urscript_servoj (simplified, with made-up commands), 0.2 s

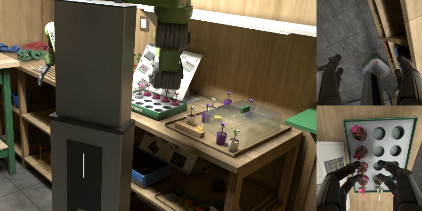R joints -21 9 65 41 116 153 -22, 543 -20 969, 1 1 -100, -93 36 -1, 39, tips 18 -28 146, 18 27 147, -18 28 147, -18 -28 147. L joints 46 -32 90 58 112 157 -164, 332 460 948, 0 0 -100, 64 -77 0, 126, tips 18 74 147, 18 -74 147, -18 -74 147, -18 74 147. Torso joints 713. Base. Camera -1144 -560 1473, 90 29 -33, 33 -94 8
right: servoj([-0.3644, 0.1633, 1.1339, 0.7178, 2.0259, 2.6665, -0.3873])
right: rq_move(176)
right: set_thumb([0.018, -0.028, 0.146])
right: set_index([0.018, 0.027, 0.147])
right: set_middle([-0.018, 0.028, 0.147])
right: set_ring([-0.018, -0.028, 0.147])
left: servoj([0.8094, -0.5574, 1.5730, 1.0089, 1.9615, 2.7376, -2.8648])
left: rq_move(0)
left: set_thumb([0.018, 0.074, 0.147])
left: set_index([0.018, -0.074, 0.147])
left: set_middle([-0.018, -0.074, 0.147])
left: set_ring([-0.018, 0.074, 0.147])
set_torso([0.713])
set_base([0.000, 0.000, 0.0000])

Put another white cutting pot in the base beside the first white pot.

right: servoj([-0.2753, 0.0793, 1.2326, 0.7037, 2.0034, 2.6875, -0.4963])
right: rq_move(174)
right: set_thumb([0.018, -0.027, 0.146])
right: set_index([0.018, 0.028, 0.147])
right: set_ring([-0.018, -0.029, 0.147])
left: servoj([0.8093, -0.5571, 1.5718, 1.0101, 1.9618, 2.7366, -2.8640])
set_base([0.000, 0.000, -0.0003])
